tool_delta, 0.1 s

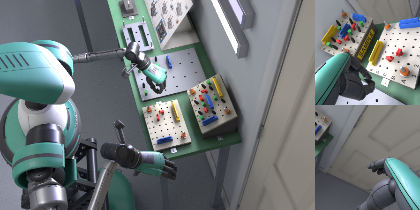R -70 1312 603, 0 100 0, 99 0 14, 96, tips 15 -12 123, 21 106 124, 4 106 125, -13 107 122, -28 104 102. L -71 1581 1105, 3 100 -2, -90 3 44, 1, tips 15 -35 124, 16 -58 126, 7 -44 67, -10 -40 60, -21 -39 54. Base. Camera 1652, -4 84 55, 100 4 0

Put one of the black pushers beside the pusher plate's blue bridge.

R500500500t500500500 L548460499500500500499t500493498i501507498m500500498r500499499l500500499 B500500500
